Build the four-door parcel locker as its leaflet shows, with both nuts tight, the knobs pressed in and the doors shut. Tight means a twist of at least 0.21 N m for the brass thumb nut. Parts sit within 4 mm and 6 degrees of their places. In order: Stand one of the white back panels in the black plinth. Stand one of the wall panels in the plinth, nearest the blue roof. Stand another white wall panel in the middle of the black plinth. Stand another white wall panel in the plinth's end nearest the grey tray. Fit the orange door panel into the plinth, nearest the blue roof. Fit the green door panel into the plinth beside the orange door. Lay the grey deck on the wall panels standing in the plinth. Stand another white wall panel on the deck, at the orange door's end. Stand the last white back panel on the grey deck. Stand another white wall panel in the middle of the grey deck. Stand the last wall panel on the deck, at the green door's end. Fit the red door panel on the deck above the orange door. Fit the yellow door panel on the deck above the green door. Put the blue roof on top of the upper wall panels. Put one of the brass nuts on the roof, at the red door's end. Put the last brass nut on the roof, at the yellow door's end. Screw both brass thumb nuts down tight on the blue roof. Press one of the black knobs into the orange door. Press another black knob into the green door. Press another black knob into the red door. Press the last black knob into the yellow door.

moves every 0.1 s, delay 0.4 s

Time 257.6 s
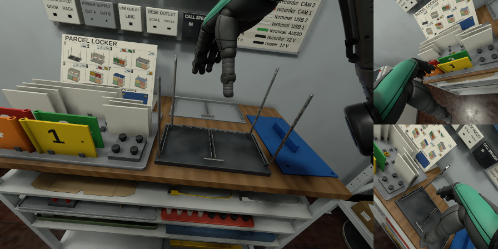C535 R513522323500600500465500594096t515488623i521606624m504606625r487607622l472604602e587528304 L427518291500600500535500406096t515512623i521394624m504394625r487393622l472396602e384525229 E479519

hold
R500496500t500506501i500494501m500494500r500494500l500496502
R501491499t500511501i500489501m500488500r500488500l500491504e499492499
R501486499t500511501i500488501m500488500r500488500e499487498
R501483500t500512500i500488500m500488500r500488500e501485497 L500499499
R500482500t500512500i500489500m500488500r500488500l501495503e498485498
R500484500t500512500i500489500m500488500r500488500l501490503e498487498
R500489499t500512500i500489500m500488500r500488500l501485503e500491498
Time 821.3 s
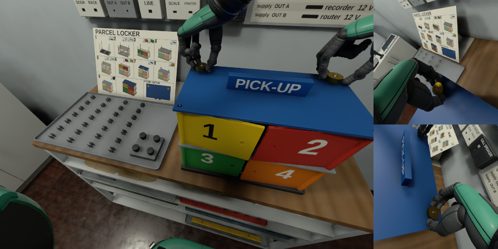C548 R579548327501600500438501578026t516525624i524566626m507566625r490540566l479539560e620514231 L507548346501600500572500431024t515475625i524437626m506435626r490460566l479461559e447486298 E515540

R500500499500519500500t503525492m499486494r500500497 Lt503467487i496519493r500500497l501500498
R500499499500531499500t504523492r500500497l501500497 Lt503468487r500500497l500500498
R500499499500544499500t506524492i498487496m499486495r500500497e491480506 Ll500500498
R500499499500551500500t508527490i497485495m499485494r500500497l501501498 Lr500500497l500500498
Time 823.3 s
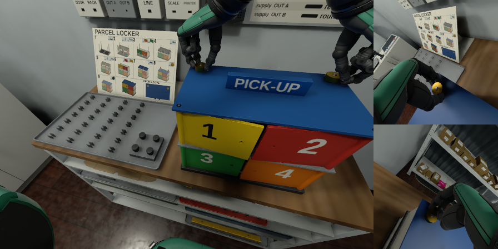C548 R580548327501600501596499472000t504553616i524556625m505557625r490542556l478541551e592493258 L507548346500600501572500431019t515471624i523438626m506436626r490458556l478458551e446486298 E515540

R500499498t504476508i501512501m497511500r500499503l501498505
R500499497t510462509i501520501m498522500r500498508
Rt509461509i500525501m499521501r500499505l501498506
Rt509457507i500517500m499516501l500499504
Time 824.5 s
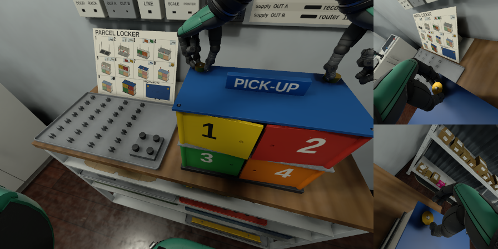C548 R581547326501600501596499472061t514505624i524581625m506581625r490541565l479539559e593492257 L507548346500600501572500431019t515471624i524438626m506436626r490458556l478458551e446486299 E515540

R500499499500452500500t495513500
R500500499500446500500t497506500e534508463
R501500499500445500500
R501500499500446500500e534520462
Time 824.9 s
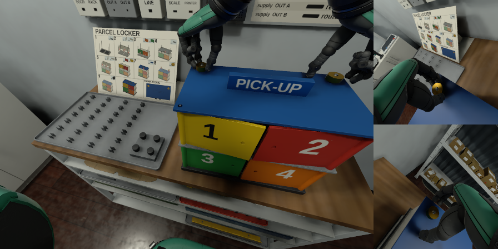C548 R579548327501600500600499494063t519503624i524581625m506581625r490540566l479539559e594492256 L507548346500600500572500431019t516473624i525440626m506437626r490457556l478458551e446486298 E515540

R501499499500446501500
R500499499500446501500
R500500499500447501500e521527474
R501500500501455501500
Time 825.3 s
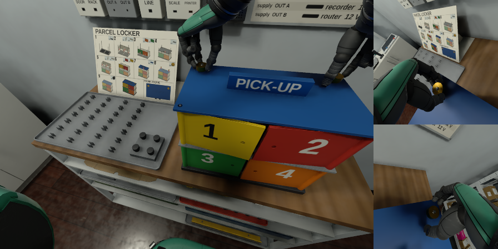C548 R579548327501600500577499564054t515512624i524581625m506581625r490540566l479539559e606495242 L507548345500600500572500431019t516473624i526440626m507437626r490457556l478458551e447486298 E515540

R501499500501466501500
R501499499500481501500
hold
R500500500500499500500
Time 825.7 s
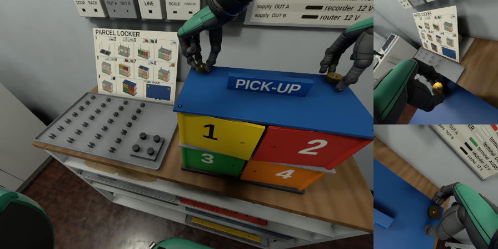C548 R579548327501600500513500599054t515512624i524581625m506581625r490540566l479539559e617506230 L507548346500600500572500431019t516473624i526440626m507437626r490457556l478458551e447486298 E515540

R500500500
L501499499500501500500
L501500499500504500500
L500500499500508500500
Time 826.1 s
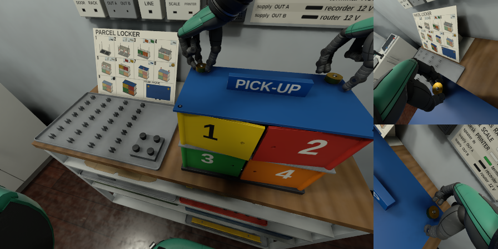C548 R579548327501600500489500599054t515512624i524581625m506581625r490540566l479539559e619510227 L507548346500600500572500431019t516473624i526440626m507437626r490457556l478458551e447486298 E515540

L500500499500510500500
L500500499500510500500
L501500499500510500500
L501500499500510500500
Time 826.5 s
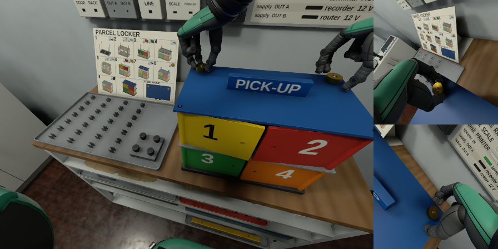C548 R579548328501600500489500599054t515512624i524581625m506581625r490540566l479539559e619510228 L507548346500600500570500429019t516473624i526440626m507437626r490457556l478458551e446486298 E515540

L501500499500507500500
hold
hold
L501500499500505500500t497467487m499514493
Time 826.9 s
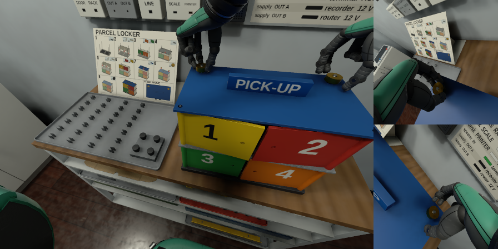C548 R579548328501600500490500599054t515512624i524581625m506581625r490540566l479539559e619510228 L507548346500600500560500420019t519473624i526440626m507438625r490457556l478458551e443486298 E515540

L501500499500509500500
L501500499500510500500
L501500499500510499500
L501500500500511500500t494468487i494519492e491499497
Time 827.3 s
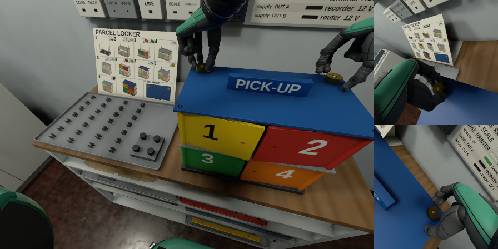C548 R579548328501600500490500599054t515512624i524581625m506581625r490540566l479539559e619510228 L507548346500600500556500417018t520473624i526440626m507439625r490457556l478458551e441486298 E515540

L501500500500511500500
hold
L501500499
Lt491468487i498521492
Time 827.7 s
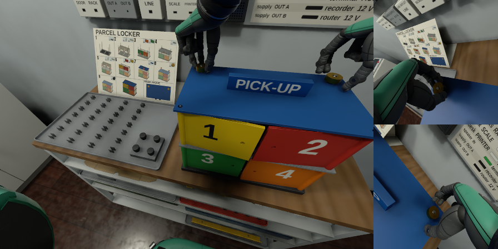C548 R579548328501600500490500599054t515512624i524581625m506581625r490540566l479539559e619510228 L507548346501600500545500411018t522472624i526439626m506439625r490457556l478458551e438487298 E515540

hold
Rt500502500i500497500m500497500 L501500499500502500500
R500500500t500504500i500495500m500495500 L501500499500504500500t490468487i496520492m500513494
R500500501t500504500i500495500m500495500 L500500499500506500500
R500500502t500504500i500495500m500495500 L500500499500507500500t488468486
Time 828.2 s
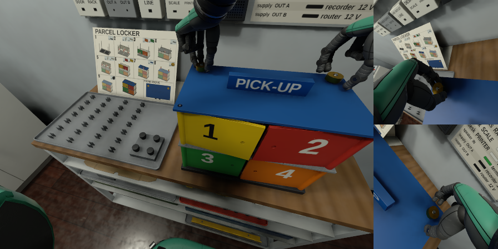C548 R579548327501600500490500599054t515512624i524581625m506581625r490540566l479539559e619510227 L507548345500600500539500408018t522472624i523438626m506439625r490457556l478458551e436486297 E515540

Rt499504500i500495500m500495500 L501500499500507500500
Rt499504500i500494500m500495500 L501499499500507500500
Rt500504500i500494500m500495500 L500499499500507500500t486468486m499512494
Rt500504500i500494500m500495500
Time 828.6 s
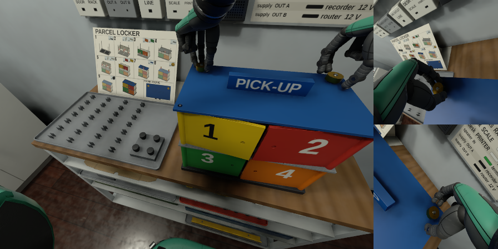C548 R579548328501600500490500599047t516515624i524577626m506577625r490540566l479539559e619510228 L507548345500600500536500407018t522472624i524438626m506439625r490457556l478458551e435486297 E515540

Rt500505500i500494500m500495500
Rt500505500i500494500m500495500
Rt500505500i500494500m500495500 Lt486469486i496517493m501515493
Rt500505500i500499500m500495500
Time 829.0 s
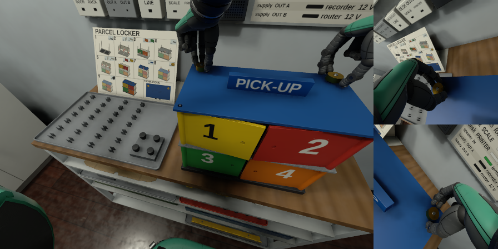C548 R579548328501600500490500599036t515520624i524570626m506571625r490540566l479539559e619510228 L507548346500600501528500404018t522472624i524438626m506439625r490457556l478458551e433487297 E515540

Rt500501500m500495500
Rm500495500
Rt501509498i499493498m500497498
R498499498t502522493i498487496m500492495r500500497l500500498
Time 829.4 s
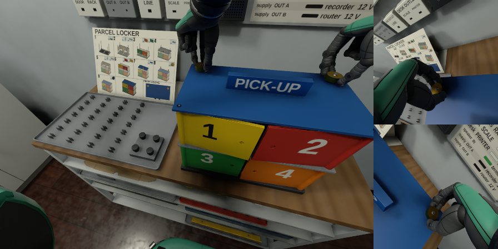C548 R579548328501600500490500599024t515525625i524564626m506565625r490540566l479539559e619510228 L507548345500600501527501404017t521471624i524440626m505437625r490457556l478458551e432487297 E515540

Rt503527491i498486495m500490494
R497499498i498486496r500500497l501500497
Rt503527491i497484495m499488495r500500497 L497499498
Rt504530489i497483494m499486494r500500497l501501498
Rt505533487i497481493m499485493r500500497l500500498
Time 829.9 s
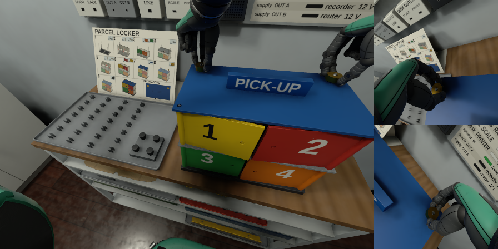C548 R579548328501600500490500599021t515526624i524563626m506562625r490540565l479539559e619510228 L508548345500600501527501404018t520471624i524440626m505437625r490457556l478458551e432487297 E515540

R498499499500502500500r500500497l500500498 L497499498500498500500
R497498499500505500500l500500498e498494500 L497499498500492500500
R497498498500508500500i496482493r500501497l500501498 L497499498500488500500
R497498498501509500500 L496499499499486500500
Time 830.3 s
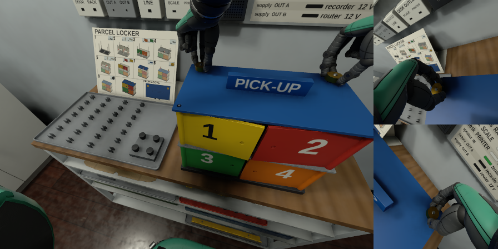C548 R579548328501600500490500599019t514528624i524563626m506561625r490540561l479540555e619510228 L507548345500600501527501404018t520471624i524440626m505437625r490457556l478458551e432487297 E515540

R497498498501510500500 L496499499499487500500t489470487i498516494m500518493
R497498498500510500500t508533486r499501499l500501499 L496499498500488500500
R497499499500510499500 L495499498500491500500
R497499499500510499500 L496499498500493500500t491470487i496512495m500519492
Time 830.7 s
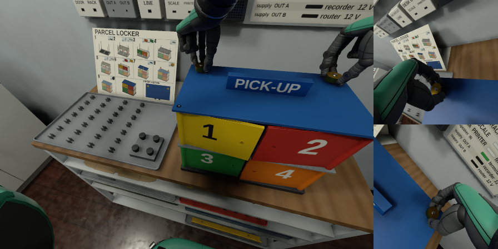C548 R579548328500600500498500600019t513528624i525562626m507561625r490541558l479540553e618508228 L508548345500600501539501408018t517471624i524440626m506436626r490457556l478458551e435486297 E515540

R498498499500508500500t511533487r500501499l500501499
R498498499500505500500 L495499498500498500500
Rt514533487m498483492r500501499
hold
